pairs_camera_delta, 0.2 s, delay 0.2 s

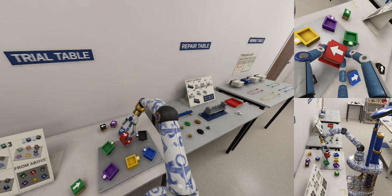R -159 245 687, -53 83 -15, -70 -33 63, 36, tips 0 -52 148, 13 5 147, -11 5 146. Base. Camera 678, 0 -87 -50

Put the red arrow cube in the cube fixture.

position x=+0 y=+3 z=+1 grip=-1 thumb thumb_x=+0 thumb_y=-3 thumb_z=+0 index index_x=+1 index_y=-1 index_z=+0 middle middle_x=-2 middle_y=+0 middle_z=-1 | base forward=+0 left=+0 turn_left=+0.0
